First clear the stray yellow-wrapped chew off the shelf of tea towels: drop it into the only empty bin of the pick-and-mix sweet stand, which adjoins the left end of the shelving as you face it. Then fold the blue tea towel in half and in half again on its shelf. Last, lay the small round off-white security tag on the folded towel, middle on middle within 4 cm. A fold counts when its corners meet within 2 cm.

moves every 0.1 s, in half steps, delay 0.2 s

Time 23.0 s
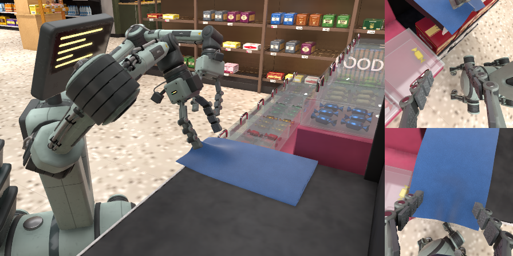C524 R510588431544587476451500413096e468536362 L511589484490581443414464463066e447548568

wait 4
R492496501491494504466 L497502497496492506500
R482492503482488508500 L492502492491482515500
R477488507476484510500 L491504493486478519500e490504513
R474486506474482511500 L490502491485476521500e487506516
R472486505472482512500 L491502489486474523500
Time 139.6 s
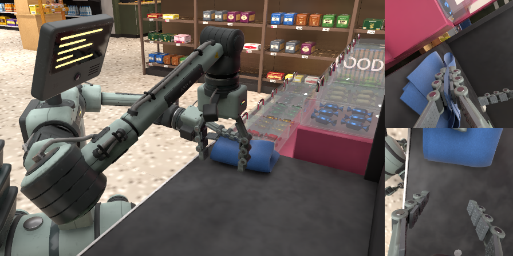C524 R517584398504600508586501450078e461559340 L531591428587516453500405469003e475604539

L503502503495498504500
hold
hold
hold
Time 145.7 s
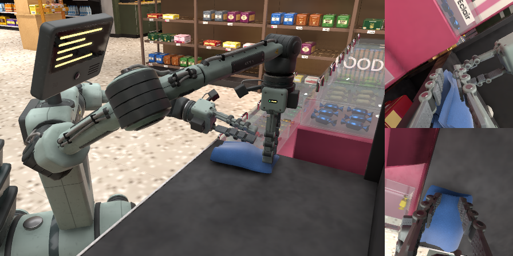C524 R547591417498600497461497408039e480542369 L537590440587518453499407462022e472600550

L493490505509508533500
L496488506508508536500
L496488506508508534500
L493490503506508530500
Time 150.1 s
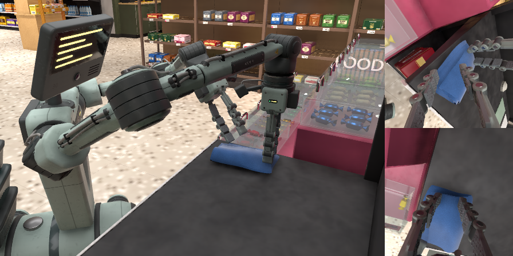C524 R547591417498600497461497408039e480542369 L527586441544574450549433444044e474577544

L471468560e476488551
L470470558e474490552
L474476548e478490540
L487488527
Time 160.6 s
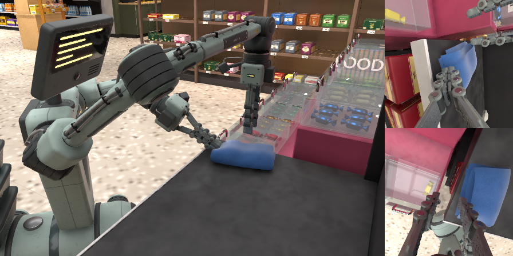C524 R539585444498600497461497408040e482536384 L514595434580553471549415482000e476574535

L500496500
L500490500
L500486500
L498484501
L495478498
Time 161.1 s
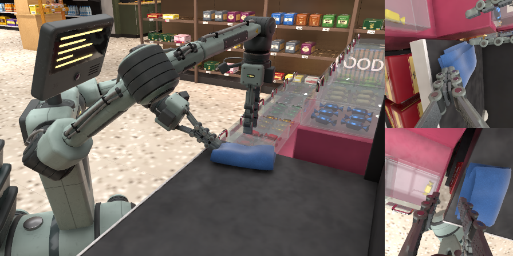C524 R539585444498600497461497408040e482536384 L514593434580553471550415482000e476573535

L490470496
L485466495
L485468495
L490480496
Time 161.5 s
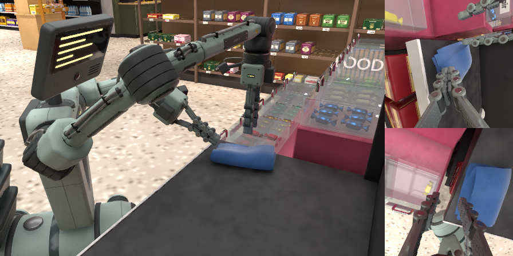C524 R539585444498600497461497408040e482536384 L512587433580553471550415482000e475570534

hold
hold
hold
R487510505 L505516513501494502500
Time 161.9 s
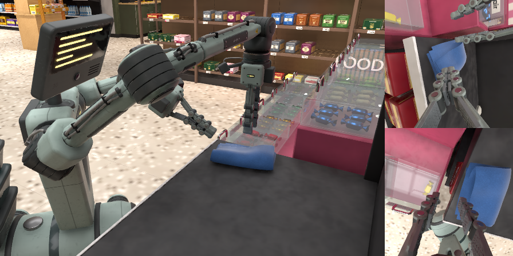C524 R539585444498600497461497408040e482536384 L510585433580553471550415482000e475568533

R475520508e492494490 L511530526501490502500
R473524509 L512534530501492502500
R477524507 L511532526501494502500
R486522504 L509526516501494502500
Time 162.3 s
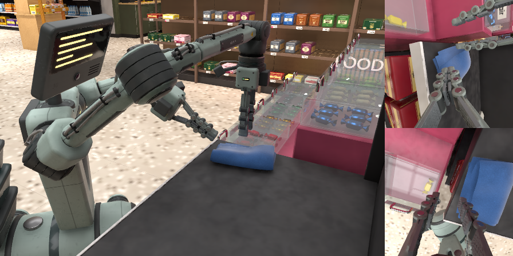C524 R534588445498600497462497408040e481535382 L512590437581554475552416484000e475571535

R494518502 L507520506
R498516501 L504514500
R498516501 L504512500
R498518501 L503508501
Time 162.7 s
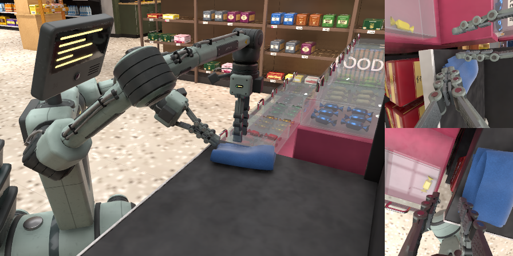C524 R532593446498600497461497408040e481536380 L514595439581555478553416485000e475573537

R498516501
R500510500
hold
L502502499
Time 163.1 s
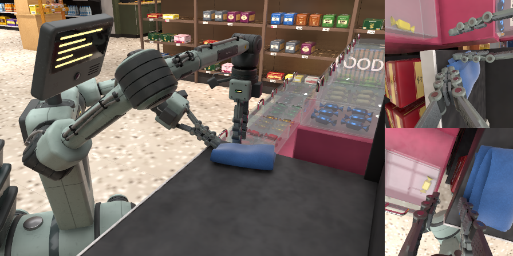C524 R532595446498600497461496408040e482537380 L514596439581555478553416485000e475574537

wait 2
R496506502 L502500499
R493506503 L504500498
R489506505
R489504505
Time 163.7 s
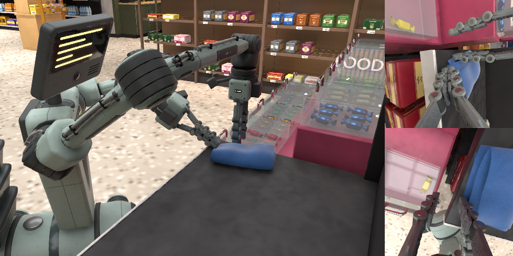C524 R531595446498600497461496408040e482537380 L514596439581555478553416485000e475574537

R489504505
R490504502
R492504501
R496504502
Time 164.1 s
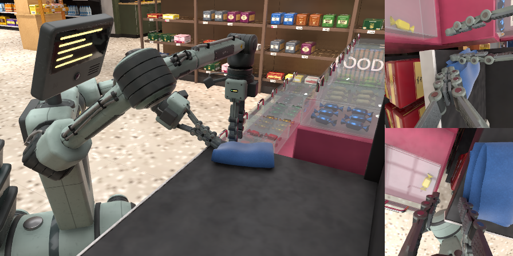C524 R529595447499600497462496408040e481536379 L514596439581555478553416485000e475574537

hold
hold
R501496502
R501488502
R503478501e494488507
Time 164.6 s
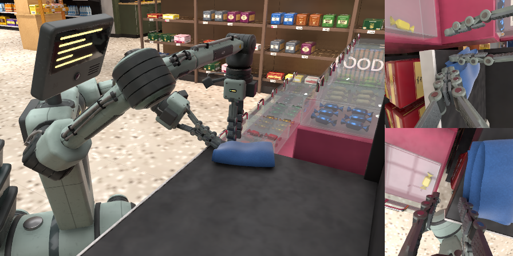C524 R529595447498600497461496408040e481536379 L515596439581555478553416485000e475574537

R504468498
R504456494
R502452484500496500500
R490464456500490500500 L496496502
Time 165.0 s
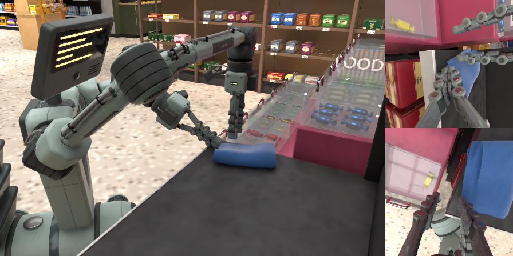C524 R530586446498600497462497408040e480534381 L515596439581555478553416485000e475574537

R480480431500486500500e471506441 L493488503
R473490416500484500500e464512429 L494482507
R471494415498484501500e465518428 L499480513e493484514
R475496430498486501500e471520441 L502478516
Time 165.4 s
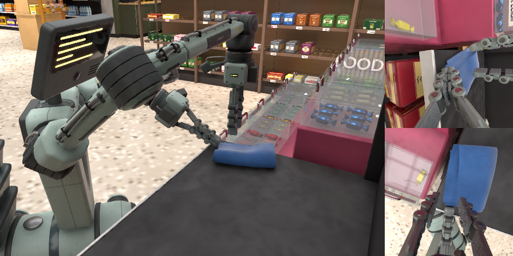C524 R526582433499600498471497404040e474535370 L514593440581555478553416485000e475572537

R480498448498490501500 L502480516
R490500472 L500488511
hold
hold
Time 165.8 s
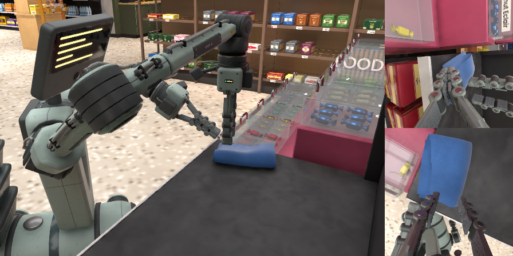C524 R522582422499600497478497403040e469539360 L514589443581555477553416485000e473570540

hold
R498510501500500500476 L514506498500496500500
R496520502 L526510495500494500500
R496524500 L523514497500496500500
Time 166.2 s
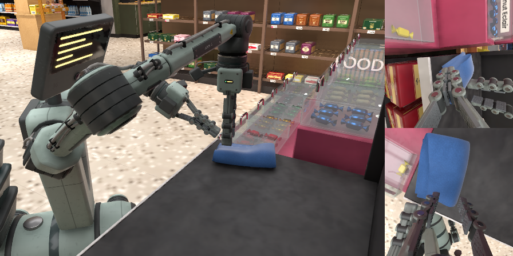C524 R522582422499600497478497403040e469539359 L515590443581555478553416486000e474570540

R496522500 L513514499
R496520502 L506514500
R498518501 L504514498
R500518500 L500510500
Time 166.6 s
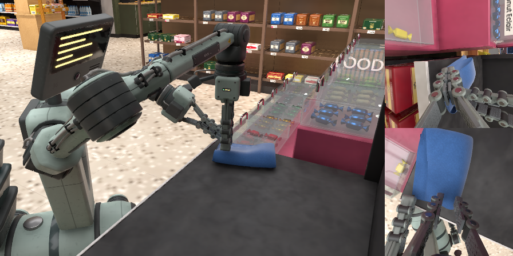C524 R521588422499600497478497403016e470541358 L519593443581555480553416487000e474572539

R500516500
R500510500 L500500500500498500500
hold
hold
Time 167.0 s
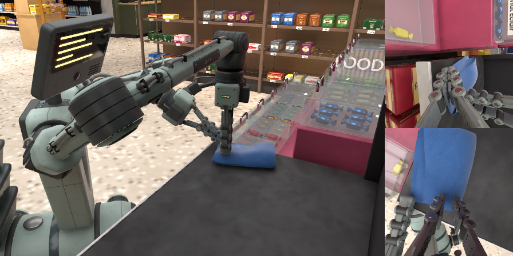C524 R521590422499600497478496403016e470542357 L519594443581555480553416487000e475573539

hold
L500504500
L500506500
R502500504
R503502507
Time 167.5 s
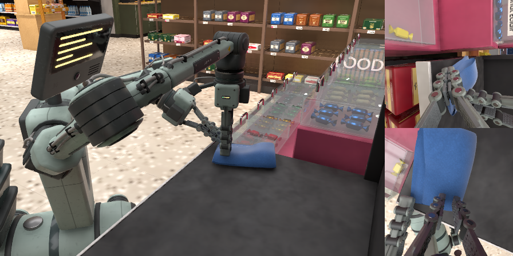C524 R521590422499600497478497403016e470542357 L519594443582554481553416487000e475573539

R502502510
R502502510
R502502510e502492510
R502502510e500490511
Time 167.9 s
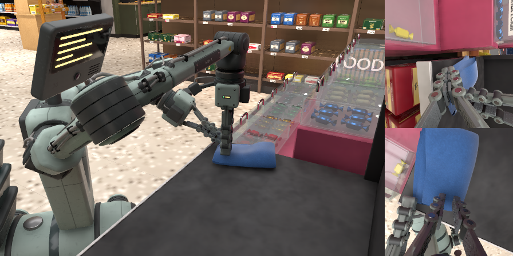C524 R521591423499600497478497403016e471542359 L519594443582554480553416487000e475573539

R503500512
R502502510
R502502506
hold
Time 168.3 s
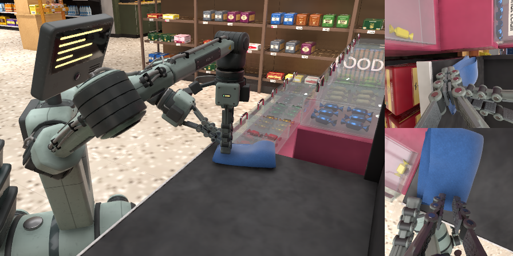C524 R521591426499600497478496403016e471540361 L519595443582554480553416487000e475573539

hold
hold
R500504500
R500508500
R500510500 L500492500
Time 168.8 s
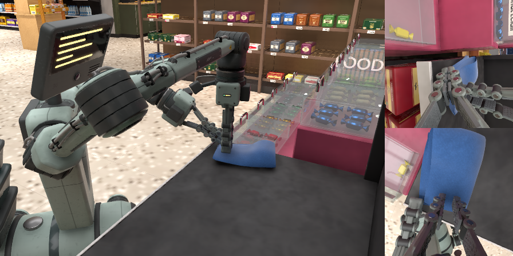C524 R522591426499600497478496403016e472540361 L519594443582554480553416487000e475573539

R500508500 L496482502
R500508500 L489476505
L479474507
L456468508
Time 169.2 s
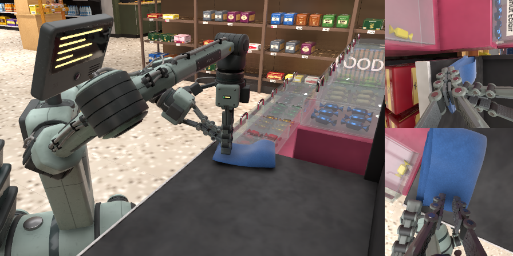C524 R521592426499600497478496403016e472541360 L517591443581555481553416487000e474571539

L435462510
L425456512
L427458513500500500500e487458499
L437464511e481448501
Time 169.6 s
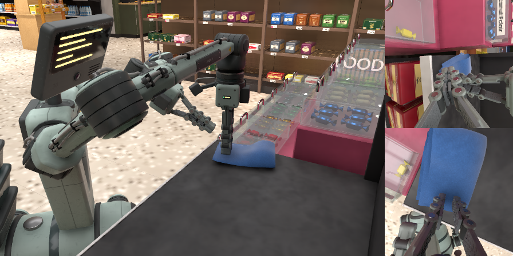C524 R521592426499600497478496403016e472541360 L506584445582554480553416487000e473565539

L453472507e478444505
L476486504e484462502
hold
hold
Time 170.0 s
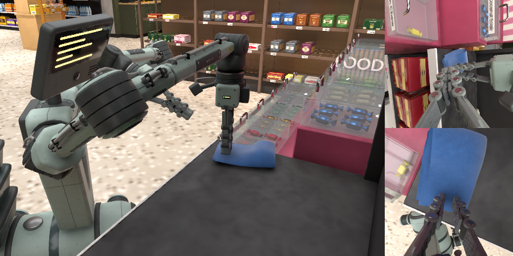C524 R521592426499600496478496403016e472541360 L494577447582554480552416487000e469555540

hold
R499506498501502502500 L500500500
R500506496501504502500
R500506494500506500500
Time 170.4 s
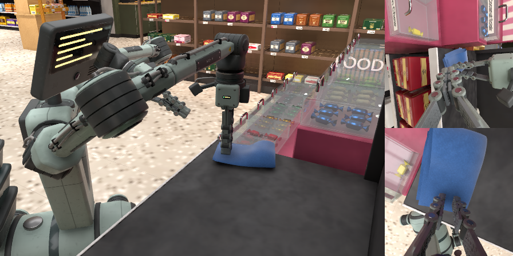C524 R521592426499600497477496403016e472541360 L494577447582554480553416487000e469555540

R499506492500506500500
R499506492500506500500
R499506492500508500500
R499504492500508500500
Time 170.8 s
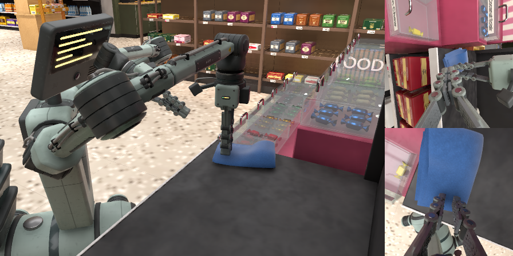C524 R521592425499600497473497404016e471541359 L494577447582554480553416487000e469555540

R498504490501506502500
R498504490501506502500
R501504491500506500500
R499504492498506501500
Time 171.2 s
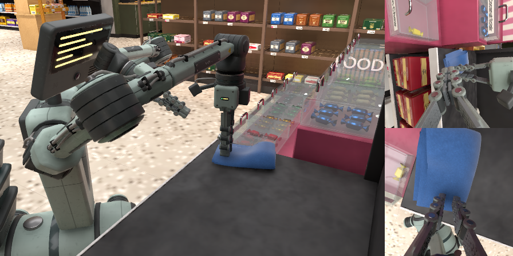C524 R521592423499600497468497405016e470542358 L494577447582554480553416487000e469555540

R499504492498506501500
R500504494500504500500
hold
hold
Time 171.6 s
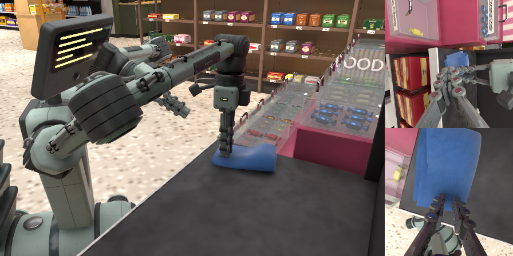C524 R521592422499600497465497406016e470542357 L494577447582554480553416487000e469555540

hold
R500500500
R500496500
R501494502
R499492503
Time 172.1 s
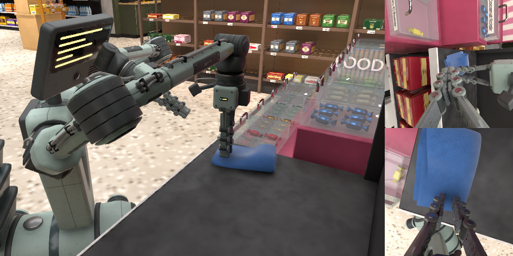C524 R521591422498600497465497406016e470542358 L494577447582554480553416487000e469555540

R500490504
R500488504
R500482500
R502474495
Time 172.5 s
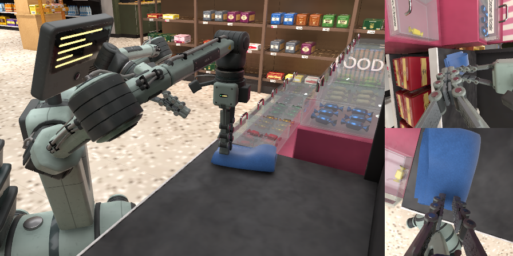C524 R521589423498600497465497406016e470541358 L494577447582554480553416487000e469555540

R501466493e492486506
R501466493
R500478496
hold
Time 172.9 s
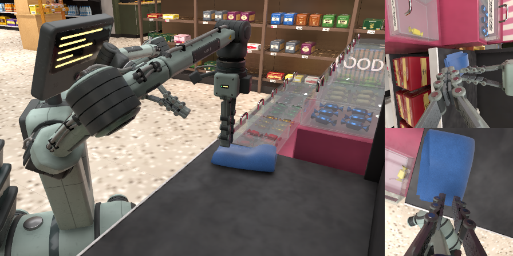C524 R521583422498600497465497406016e469539359 L494577447582554480553416487000e469555540

hold
R500500500
R500500496500500500540
R503498466499500498540
R504496431499498498540
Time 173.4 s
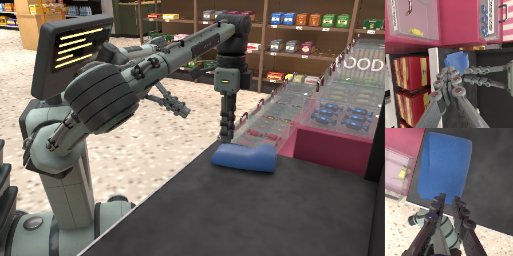C524 R521582420499600497465497406016e468538359 L494577447582554480553416487000e469555540

R504496407501498497540e469532448
R504494396500498496540e466536445
R505494392498496494540
R506494391498496496540e477554451
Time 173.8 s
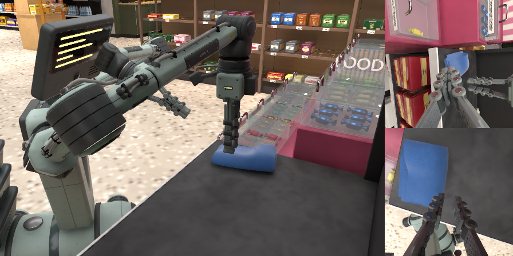C524 R522581403501600498466498406030e463545349 L494577447582554480553416487000e468555540

R506494391498496496535
R506494391498498496500
R506494391498498494500e470528469
R511498391496496495500e467514477
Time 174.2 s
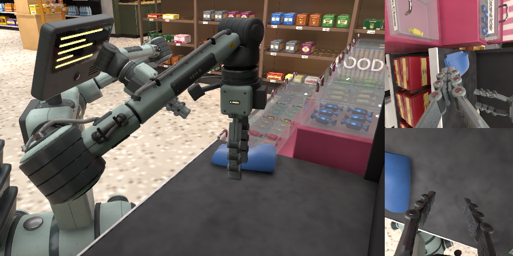C524 R524579376505600498469500405065e457557339 L494577447582554480553416487000e468555540

R515500392497496497500e473512483
R517502391498498496500e481514486
R520504392498498494500e486514488
R522506393498498494500e497516493
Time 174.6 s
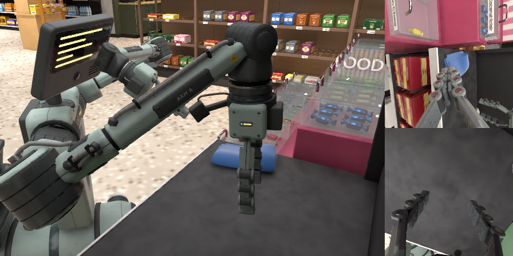C524 R526579355507600498471500404078e451560334 L494577447582554480553416487000e469555540

R527508393496496495500e509518496
R529510393e518518501
R529510394496498495500e524514505
R529512399498498494500e524502510
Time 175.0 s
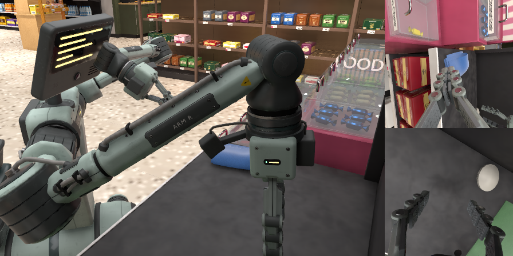C524 R532581329510599498474500404078e453564333 L494577447582554480553416487000e469555540

R526510413498498494500e518490512
R520504433
R511500463
hold
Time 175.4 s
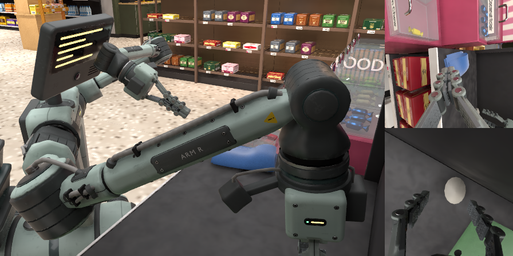C524 R537583313513599498475501403078e457563336 L494577447582554480553416487000e469555540

hold
hold
hold
hold
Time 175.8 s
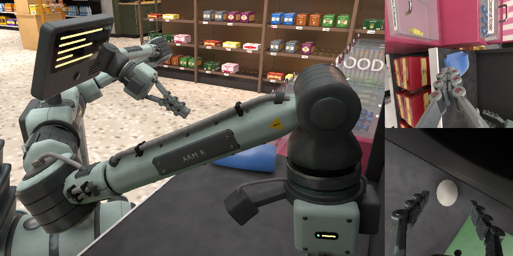C524 R537583311513599497475500403078e458563336 L494577447582554480553416487000e469555540

R503516501
R503532503
R503540503
R503536501
R503534501
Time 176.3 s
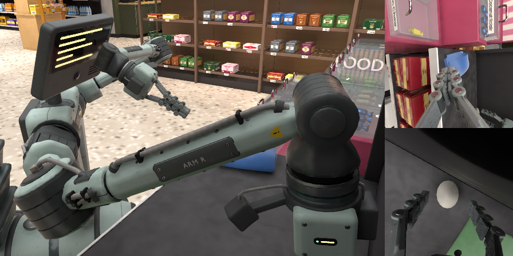C524 R538588312513599497475500403078e456566334 L494577447582554480553416487000e469555540

R503532501
R503520501
R501506502
hold
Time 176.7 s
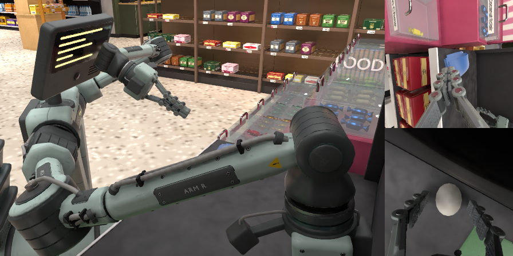C524 R538595312513599497475500403078e455570333 L494577447582554480553416487000e469555540

hold
R499500498500500500460
R499500498500500500460
R500500500500500500460
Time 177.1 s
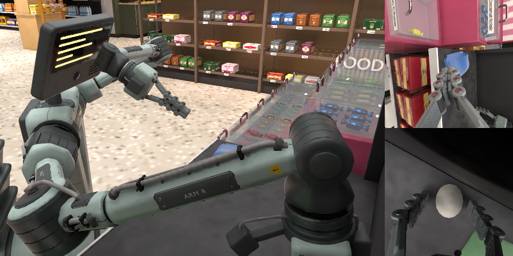C524 R538595312513599497475500403078e455570333 L494577447582554480553416487000e469555540

hold
hold
R500500500500500500467
hold
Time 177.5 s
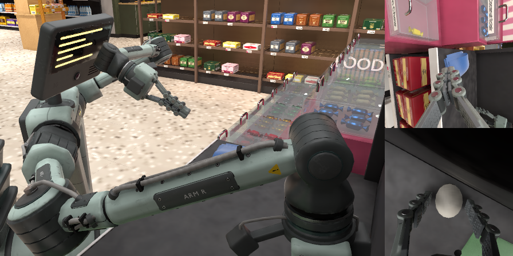C524 R538595312513599497475500403051e455570333 L494577447582554480553416487000e469555540

hold
hold
hold
R495470504
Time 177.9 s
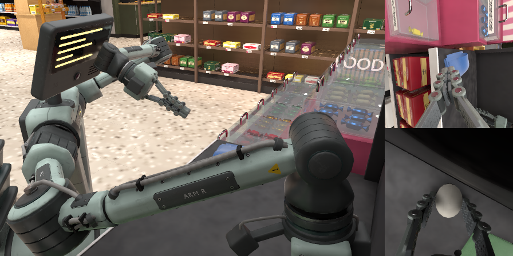C524 R538595312513599497475500403050e455570333 L494577447582554480553416487000e469555540

R489440515
R487438547
R490458574496500502500
R494478594497502503500
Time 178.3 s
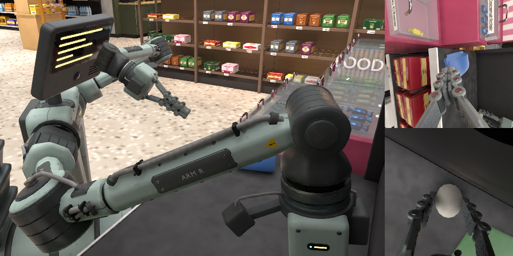C524 R536585317514599497475500403050e455567334 L494577447582554480553416487000e469555540

R494488604499502503500
R494494609499502503500
R494496609e508484508
R494496611501502502500e509476511
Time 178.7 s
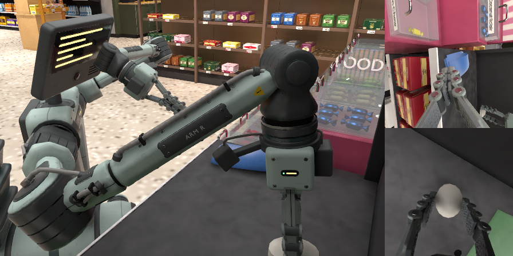C524 R535582342512599493473496404050e456567334 L494577447582554480553416487000e469555540

R494494611499502503500e516474517
R494494611e520472522
R496494610501502502500e522468526
R495494608499502503500e526466530
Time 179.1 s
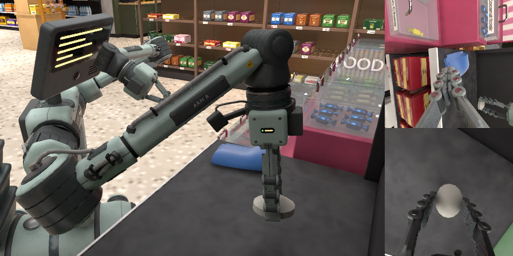C524 R534580363511599491472494404050e459561338 L494577447582554480553416487000e469555540

R494496611499502503500e530464535
R494496611e530462540
R496494610499502503500e530460546
R496494610e532458551
